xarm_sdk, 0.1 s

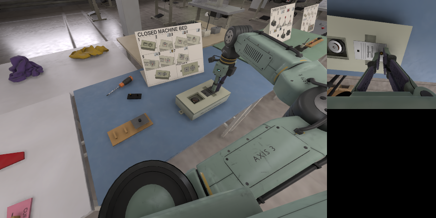R 640 -398 78, 0 0 -100, 42 -91 0, 8. Base. Head -13 51. Camera 230 -18 492, 62 -15 -77, -23 -97 0
arm.set_servo_cartesian([639.9, -398.5, 78.2, 180.0, -0.2, 25.0])
arm.set_gripper_position(55)
base.move(0.0, 0.0, 0.0)
head.move(-13.5, 50.7)

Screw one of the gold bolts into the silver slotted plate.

arm.set_servo_cartesian([639.3, -396.8, 77.2, 180.1, -0.1, 9.6])
arm.set_gripper_position(0)
base.move(0.1, 0.2, 0.0)
head.move(-13.4, 50.7)
